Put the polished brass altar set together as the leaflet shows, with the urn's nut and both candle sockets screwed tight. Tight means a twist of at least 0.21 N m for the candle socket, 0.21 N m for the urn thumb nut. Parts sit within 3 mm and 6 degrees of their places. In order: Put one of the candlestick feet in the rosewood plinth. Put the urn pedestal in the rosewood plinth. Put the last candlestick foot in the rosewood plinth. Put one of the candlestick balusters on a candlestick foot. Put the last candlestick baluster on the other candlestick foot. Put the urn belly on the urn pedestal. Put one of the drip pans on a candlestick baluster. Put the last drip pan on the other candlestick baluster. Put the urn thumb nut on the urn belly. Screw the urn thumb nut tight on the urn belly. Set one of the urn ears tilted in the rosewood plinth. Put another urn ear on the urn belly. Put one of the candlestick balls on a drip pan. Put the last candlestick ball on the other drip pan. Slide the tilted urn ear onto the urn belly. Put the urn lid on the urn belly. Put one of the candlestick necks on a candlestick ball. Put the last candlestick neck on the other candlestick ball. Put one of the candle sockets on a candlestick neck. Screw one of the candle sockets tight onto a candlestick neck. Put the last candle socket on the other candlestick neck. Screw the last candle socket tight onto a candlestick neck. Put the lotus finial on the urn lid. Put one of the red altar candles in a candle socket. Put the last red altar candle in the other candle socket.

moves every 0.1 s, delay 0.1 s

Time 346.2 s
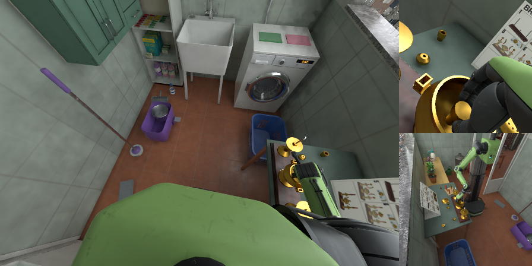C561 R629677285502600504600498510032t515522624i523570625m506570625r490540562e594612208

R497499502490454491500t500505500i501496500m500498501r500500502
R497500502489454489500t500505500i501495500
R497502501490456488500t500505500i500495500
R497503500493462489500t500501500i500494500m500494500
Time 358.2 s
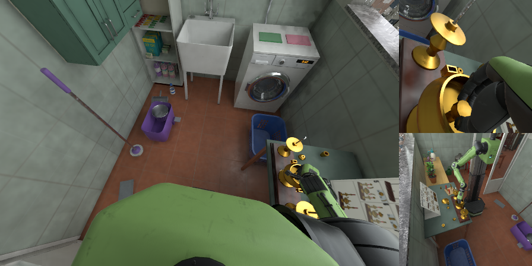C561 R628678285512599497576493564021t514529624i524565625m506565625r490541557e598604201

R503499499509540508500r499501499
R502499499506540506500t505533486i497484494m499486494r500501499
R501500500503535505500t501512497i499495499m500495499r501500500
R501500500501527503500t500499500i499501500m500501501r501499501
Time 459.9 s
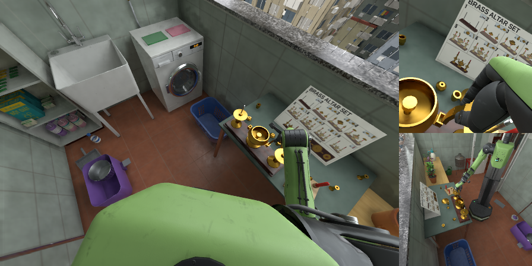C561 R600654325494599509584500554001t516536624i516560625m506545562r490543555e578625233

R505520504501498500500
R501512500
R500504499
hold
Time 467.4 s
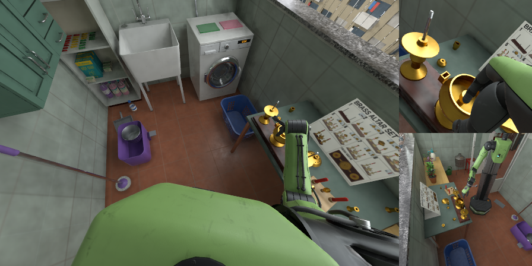C561 R612662339497600506581499559017t515524624i515569625m507543574r490540566e580623252

B449500501
B460500501
B473500500
B487500500
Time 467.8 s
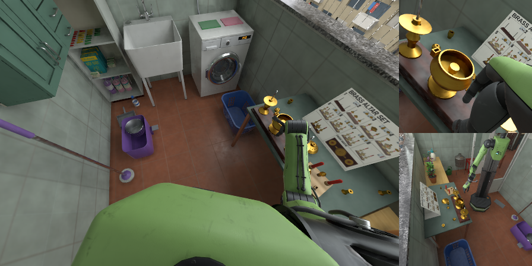C561 R612662340497600507581499559017t515524624i515569625m507543574r490540566e580623251

B496500495
B501500482
B501500465
R501500498 B500500451
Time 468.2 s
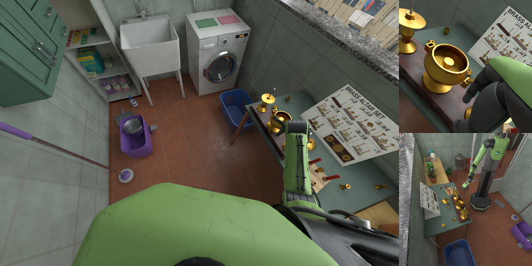C562 R612662339497600506581499559017t515524624i515569625m507543574r490540566e579623249

R501499497 B500500439
B500500431
R500500500 B500500427
B500500428
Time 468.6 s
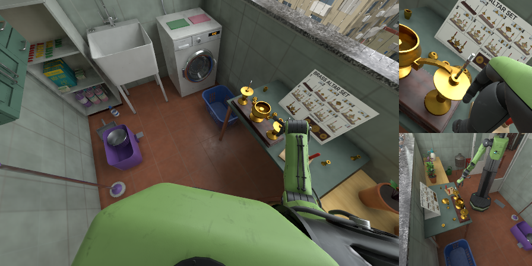C561 R612662339497600506581499559017t515524624i515569625m507543574r490540566e578623251

B500500432
B500500441
B500500453
B500500467
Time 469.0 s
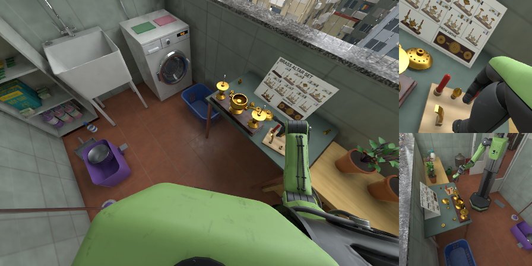C561 R612662339497600506581499559017t515524624i515569625m507543574r490540566e578623250

R499500501 B500500483
R499500501
R499499501
hold
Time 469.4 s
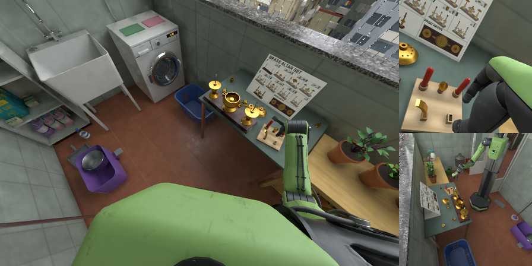C561 R612662339497600506581499559017t515524624i515569625m507543574r490540566e579623249

hold
hold
R499502505499497499500
R498505511499494498500
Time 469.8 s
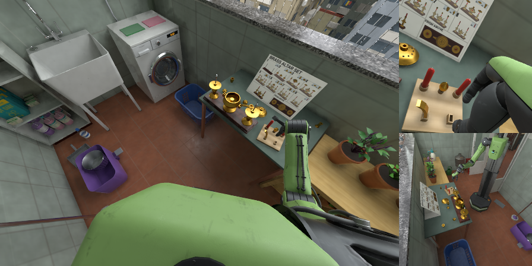C561 R612662339497600506581499559017t515524624i515569625m507543574r490540566e579623249

R497508516498491498500
R497510518497489497500
R497513522497487496500
R497517523497486496500
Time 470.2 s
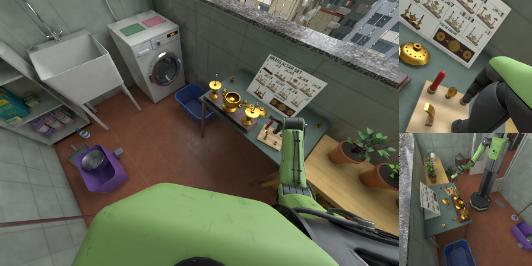C561 R611666346500600502572499570017t515524624i515569625m507543574r490540566e577623254

R496523519498487496500
R497527514499490497500
R498527507499493498500
R499522503500496499500
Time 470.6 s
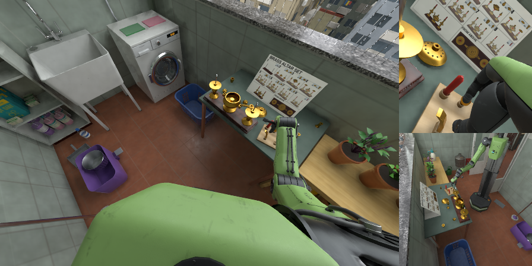C561 R610676353504600499559498581017t515524624i515569625m507543574r490540566e573621262

R499513500
hold
hold
hold
R501507500
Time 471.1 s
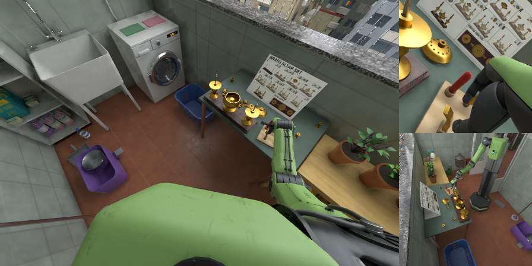C561 R610680353504600500557498582017t515524624i515569625m507543574r490540566e572621264

R501515499500500501500
R500520500
R500520500
R500517500
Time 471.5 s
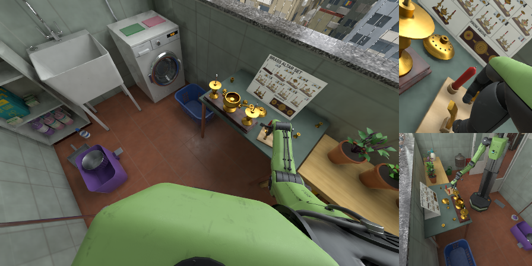C561 R610685353504600499557499582017t515524624i515569625m507543574r490540566e572621265

R500514500500500501500
R500508500
hold
hold
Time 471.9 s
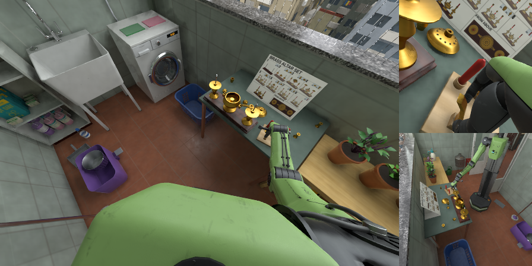C561 R610691353502600499557499582017t515524624i515569625m507543574r490540566e571619268

Rt500505500i500496500
hold
Rt500505500i500495500
Rt500505500i500495500
Rt500504500i500495500
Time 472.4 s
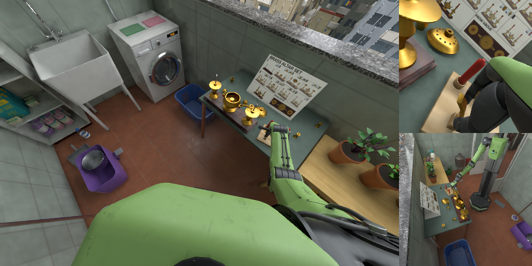C561 R610691353503600499557499582011t515529625i515566625m507543574r490540566e571620268

Rt500505500i500495500
Rt500505500i501495500
Rt500503500i500499500
Rt502515494i503484494m500500499r500500499
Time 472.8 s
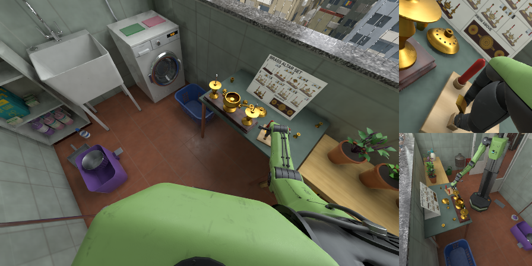C561 R610691353503600499557499582004t515533625i515562626m507543574r490540566e571620268

Rt504530486i506469485m500500497r500500497
Rt506541476i509459475
Rt505540478i508461476m500500497r500500497
Ri509460475m500500497r500500497
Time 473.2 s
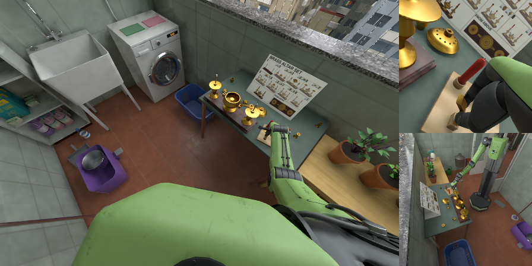C561 R610692353503600499557499582001t515536624i516560625m507544571r490540563e571620268

Rm500500497
Rm500500497r500500497
R499499500
R499494500m500500497r500501497
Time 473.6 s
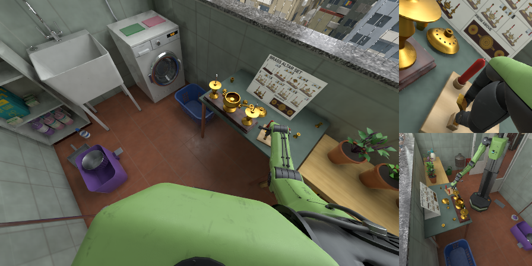C561 R610691353503600499557499582001t515536624i516560625m507544568r490541560e571620268

R499489500500500499500
R500484500
R500483500t506539478m500500497r500501498
R500482500500500499500
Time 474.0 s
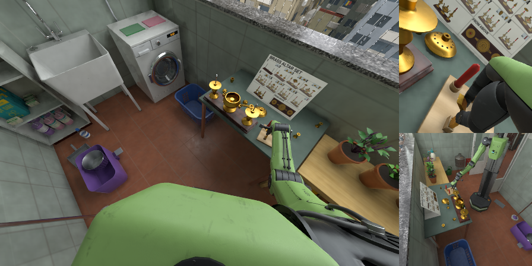C561 R610687353504600500557498582001t515536624i516560625m507544566r490541558e572620266

R499483500
R499489500m500501499r499501499
hold
hold
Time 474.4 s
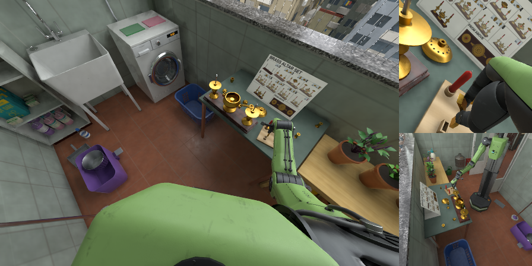C561 R610681353504600500557498582001t515536624i516560625m507544563r490543556e572621264

hold
R501489500500501500500
R503477498500503500500
R508468493500507500500
R513464487500510501500
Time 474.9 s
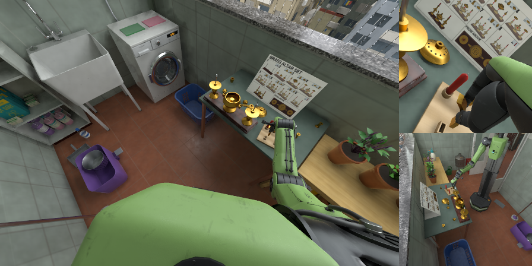C561 R611677353505600500558498581001t515536624i516560625m507545563r489543555e573621263

R518462481500514501500
R523463476500517501500
R524467474501518501500
R522471476501517500500
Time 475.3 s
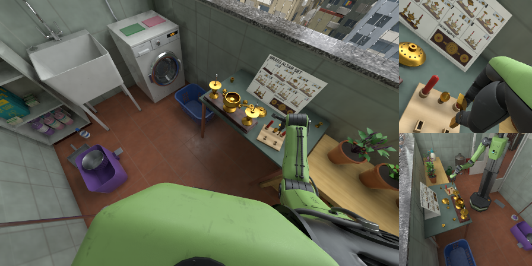C561 R618661346503600499573498569001t515536624i516560625m507545563r489543555e580620257

R518476479500515500500
R514481484500513500500
R508489491
hold
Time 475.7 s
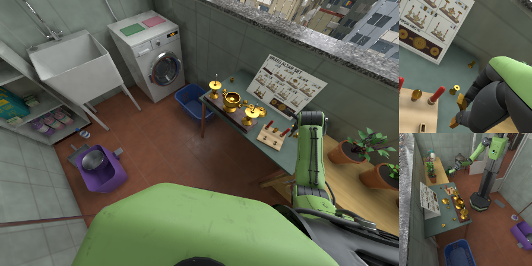C561 R625651337503600500586498551001t515536624i516560625m507545563r489543555e587618253

hold
hold
B500500502
B500500511
R500500500500501500500 B500500524
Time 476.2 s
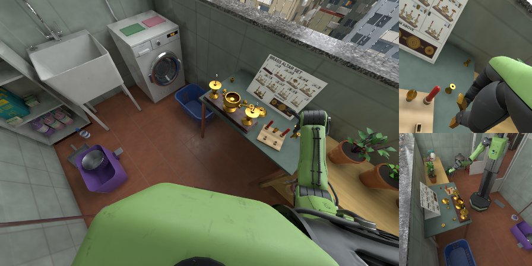C561 R626650336503600500587497550001t515536624i516560625m507545563r489543555e587617252

B500500537
R499499501500500500500 B500500548
R498499501 B500500559
R499499501 B500500567
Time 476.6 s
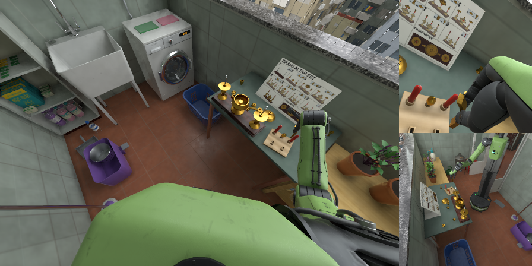C561 R626650336503600500587498549001t515536624i516560625m507545563r489543555e587617252

B500500573
B500500577
R499500500 B500500580
B500500580
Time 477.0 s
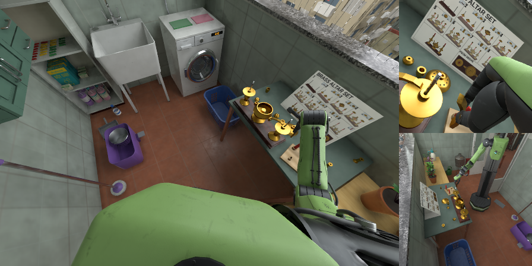C561 R626650336503600500587498549001t515536624i516560625m507545563r489543555e587617252

B500500578
R499499500 B500500573
B500500567
B500500559
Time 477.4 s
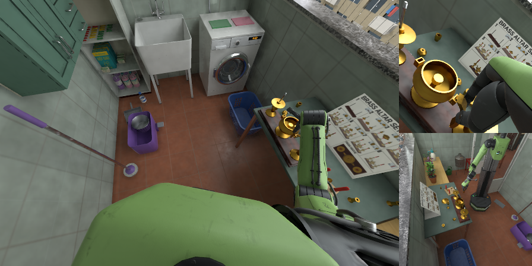C561 R626650336503600500587498549001t515536624i516560625m507545563r489543555e587617252

R500500500 B500500549
B500500538
R500500499 B500500525
Rt507538479 B500500512
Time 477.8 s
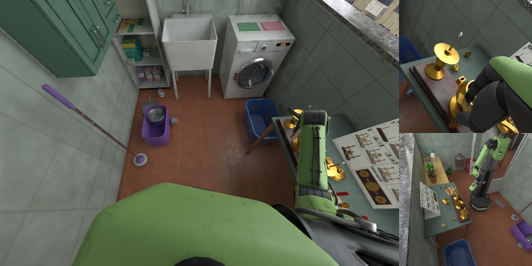C561 R626650336503600500587498549001t515536624i516560625m507545563r489543555e587617252

R501500498 B503500503
B510500500
B521500499
B531500499
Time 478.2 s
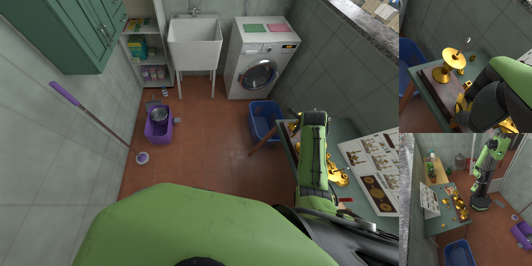C561 R626650336503600500587497549001t516536624i516560625m507545563r489543555e588617253

B540500500
R500501503 B548500500
B555500500
B561500500
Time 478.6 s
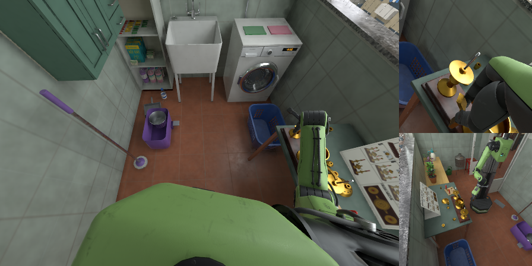C561 R626650336503600500587497549001t516536624i516560625m507545563r489543555e588617252

B565500500
B569500500
B571500500
B572500500
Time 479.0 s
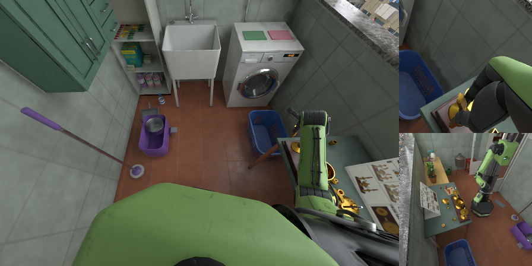C561 R626650336503600500587497549001t516536624i516560625m507545563r489543555e588617252

B571500500
B569500500
B564500500
B559500500
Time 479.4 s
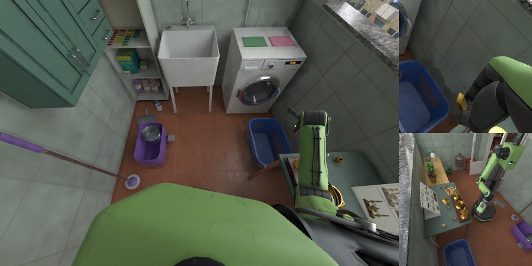C561 R626650336503600500587498549001t516536624i516560625m507545563r489543555e587617252

B553500500
B545500500
B536500500
B528500500
